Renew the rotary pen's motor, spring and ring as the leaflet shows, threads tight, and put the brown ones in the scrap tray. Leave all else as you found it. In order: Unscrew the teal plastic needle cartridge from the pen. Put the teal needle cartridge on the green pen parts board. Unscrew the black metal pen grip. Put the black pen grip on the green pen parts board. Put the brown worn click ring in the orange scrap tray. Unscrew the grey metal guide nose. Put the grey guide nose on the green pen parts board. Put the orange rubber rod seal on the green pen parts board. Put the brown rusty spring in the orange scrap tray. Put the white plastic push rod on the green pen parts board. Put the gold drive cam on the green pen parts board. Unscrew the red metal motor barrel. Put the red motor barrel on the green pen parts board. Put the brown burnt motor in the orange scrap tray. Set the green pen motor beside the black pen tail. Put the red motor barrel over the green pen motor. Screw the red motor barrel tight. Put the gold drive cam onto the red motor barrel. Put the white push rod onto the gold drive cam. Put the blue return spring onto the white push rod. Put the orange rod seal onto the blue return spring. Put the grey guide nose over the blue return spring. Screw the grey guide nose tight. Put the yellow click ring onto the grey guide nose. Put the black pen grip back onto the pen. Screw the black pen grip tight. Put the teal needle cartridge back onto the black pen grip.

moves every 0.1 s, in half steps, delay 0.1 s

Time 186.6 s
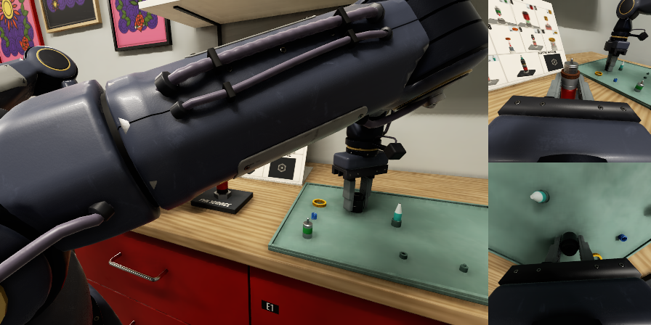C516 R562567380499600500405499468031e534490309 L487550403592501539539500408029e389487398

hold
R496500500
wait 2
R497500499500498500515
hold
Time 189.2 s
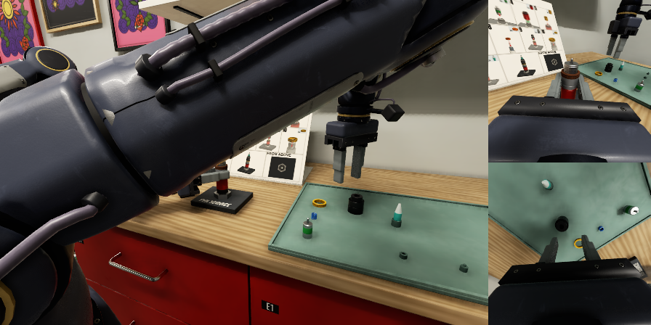C516 R552547383500600500415500447046e529479307 L487550403592501539539500408029e389487398

R415462525500476500500e487480516
R413464526499476503500
R413468521500476500500
R411472520500476500500
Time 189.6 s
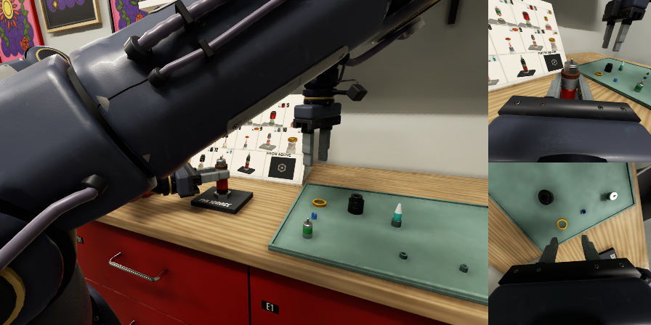C516 R535539388500600500426500433046e526474310 L487550403592501539539500408029e389487398

R408476519500476500500
R405480523500476500500e484496529
R408482524500476500500
R411482525501476502500
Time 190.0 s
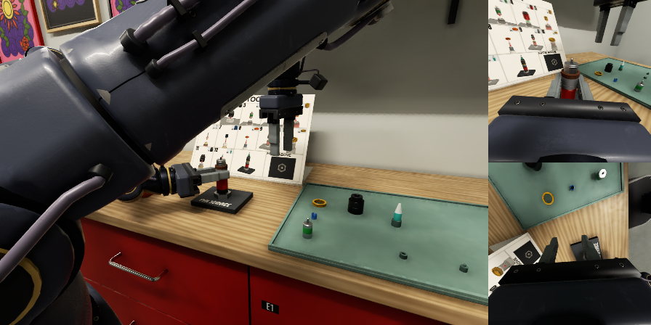C516 R515534393501600500439500421046e522471315 L487550403592501539539500408029e389487398

R409480525501474502504
R410486523500476500500
R408492524500476500500e474508546
R420502521500476500500
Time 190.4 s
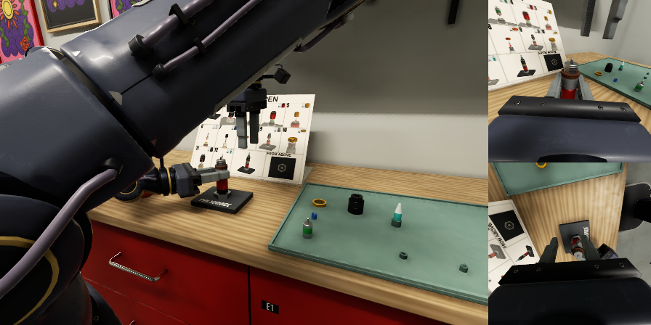C516 R496531398500600500454500411046e516471323 L487550403592501539539500408029e389487398

R434508519500476500500
R456514510500476500497
R474520505500478500500
R486524502500486500500
